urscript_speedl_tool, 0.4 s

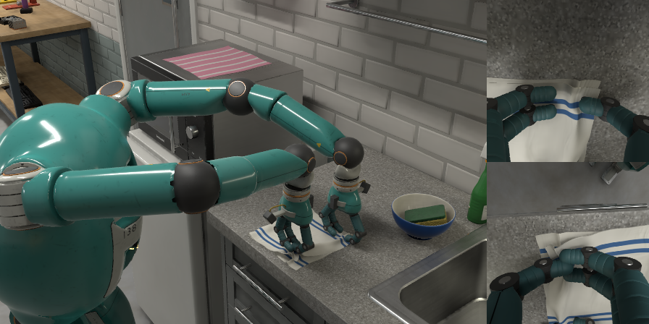R 100 780 1056, -1 100 2, -58 -2 81, 0, tips 0 -3 128, 12 0 130, -12 1 130. L 225 804 1134, 1 100 1, 59 0 -81, 23, tips 0 21 129, 12 -20 130, -12 -19 131. Camera 805, -1 46 89, 100 2 0

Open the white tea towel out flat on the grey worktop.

speedl(in_tool([0.001, 0.001, -0.001, 0.00, 0.00, 0.00]), a=5) # right
rq_move(255) # right
set_thumb([0.000, 0.000, 0.000]) # right
set_index([0.000, 0.000, 0.000]) # right
set_middle([0.000, 0.000, 0.000]) # right
speedl(in_tool([0.000, 0.000, 0.000, 0.00, 0.00, 0.00]), a=5) # left
rq_move(232) # left
set_thumb([0.000, -0.017, -0.002]) # left
set_index([0.000, 0.019, 0.000]) # left
set_middle([0.000, 0.019, -0.002]) # left
